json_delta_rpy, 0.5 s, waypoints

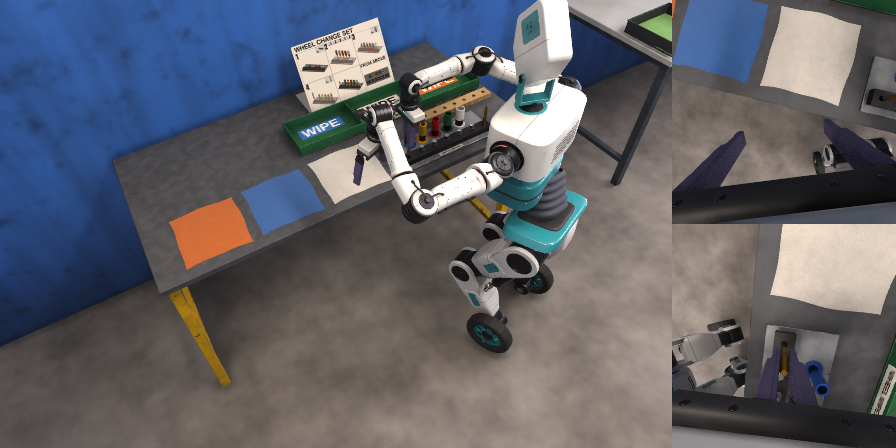R 446 134 930, 0 0 -100, 93 -38 0, 13. L 414 410 1019, 21 0 -98, 0 -100 0, 128. Base. Camera -424 1416 2264, 47 -46 -76, -76 -64 -8

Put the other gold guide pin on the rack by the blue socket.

{"right": {"position": {"x": 0.2, "y": -1.0, "z": -8.8}, "grip": 0.00}}
